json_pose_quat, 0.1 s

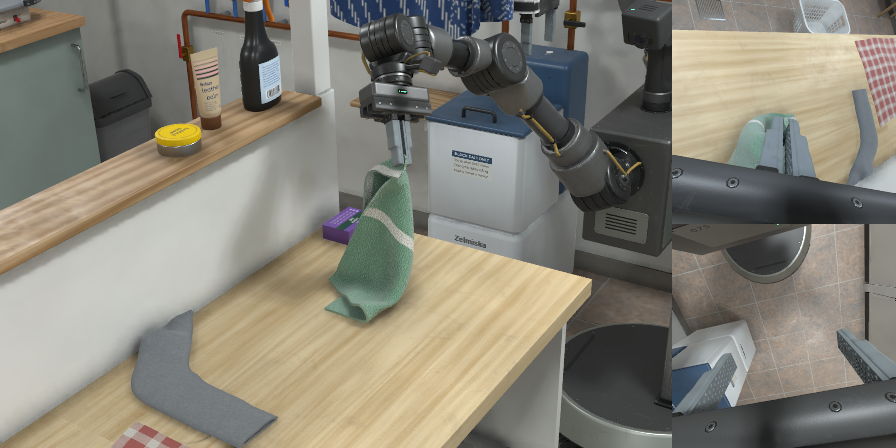R 313 51 207, 0 0 -100, 0 100 0, 110. L 194 835 238, -41 48 -77, 45 85 29, 5. Camera -604 2133 879, 52 -73 -44, -82 -57 -4
{"right": {"position": [0.313, 0.051, 0.207], "rotation": [0.000, 0.000, -1.000, 0.001], "gripper": 0.110}, "left": {"position": [0.194, 0.835, 0.238], "rotation": [0.264, -0.181, -0.924, -0.211], "gripper": 0.005}}

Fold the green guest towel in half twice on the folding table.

{"right": {"rotation": [0.000, 0.000, -1.000, 0.000]}, "left": {"position": [0.174, 0.813, 0.212], "rotation": [0.241, -0.129, -0.945, -0.177], "gripper": 0.000}}
